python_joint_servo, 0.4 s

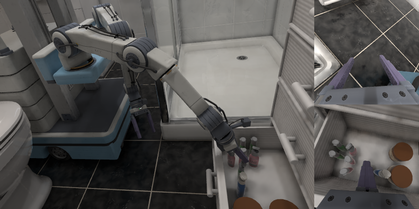R joints 24 89 49 -134 -22 -70, 909 -390 204, 51 6 -86, 12 -99 0, 0. L joints -60 88 112 -1 -55 -154, 483 -170 128, 28 -51 -81, -60 -75 27, 80. Torso joints 235. Camera 765 -939 856, -21 79 -57, 98 15 -15
right.servo_j([0.412, 1.555, 0.847, -2.345, -0.375, -1.228])
right.gripper.move(0.000)
left.servo_j([-1.040, 1.531, 1.949, -0.022, -0.964, -2.682])
left.gripper.move(0.080)
torso.move(0.235)

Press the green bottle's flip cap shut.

right.servo_j([0.419, 1.567, 0.884, -2.236, -0.344, -1.349])
